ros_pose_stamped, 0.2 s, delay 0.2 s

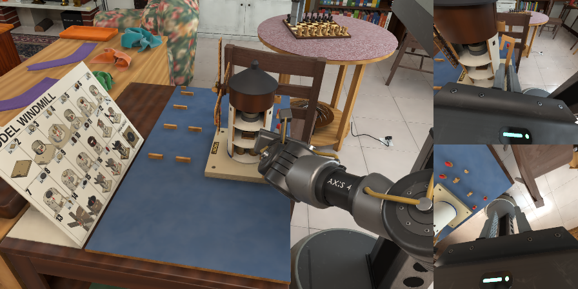R 361 -357 315, -1 1 -100, -39 -92 0, 37. L 386 110 169, 2 -95 -31, -98 4 -20, 7. Base. Camera 426 811 661, 13 -78 -61, -98 -18 1
right_pose: {position: {x: 0.3606, y: -0.3570, z: 0.3147}, orientation: {x: -0.980, y: 0.199, z: 0.005, w: 0.003}}
right_gripper: {position: 0.0367}
left_pose: {position: {x: 0.3864, y: 0.1099, z: 0.1689}, orientation: {x: 0.514, y: -0.624, z: 0.462, w: 0.365}}
left_gripper: {position: 0.0066}
base: {forward: 0.0000, left: 0.0000, turn_left: 0.000}

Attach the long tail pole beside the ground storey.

right_pose: {position: {x: 0.3607, y: -0.3574, z: 0.3145}, orientation: {x: -0.980, y: 0.199, z: 0.005, w: 0.003}}
left_pose: {position: {x: 0.3627, y: 0.0360, z: 0.1987}, orientation: {x: 0.530, y: -0.482, z: 0.484, w: 0.503}}
left_gripper: {position: 0.0000}
